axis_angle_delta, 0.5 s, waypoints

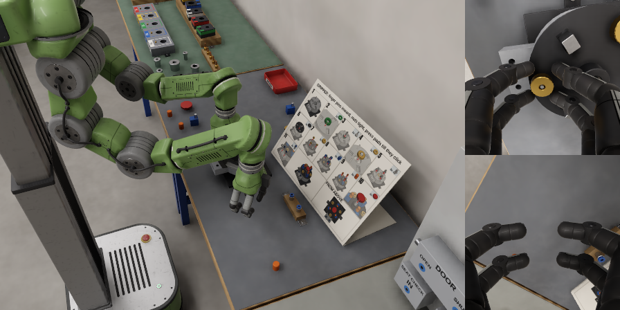R 425 -399 123, 0 0 -100, 76 65 0, 29, tips 18 -23 130, 18 23 131, -18 23 131, -18 -23 130. L 450 -150 98, 1 0 -100, 99 -16 0, 17, tips 18 17 147, 18 -16 146, -18 -16 146, -18 16 146. Base. Camera 134 -1057 1012, 25 67 -70, 94 -35 -1

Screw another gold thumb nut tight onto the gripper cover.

right position: 0.0 0.0 0.0; gripper: 2.9; thumb: 0.0 0.0 0.0; index: 0.0 0.0 0.0; middle: 0.0 0.0 -0.1; ring: 0.0 0.0 0.0
left position: 0.1 0.0 -0.1; rotation: 0.00 0.00 1.00 60.4; gripper: 1.7; thumb: 0.0 -0.1 0.0; index: 0.0 0.0 0.0; middle: 0.0 0.0 0.0; ring: 0.0 0.0 0.0
base: 0.0 0.0 0.0
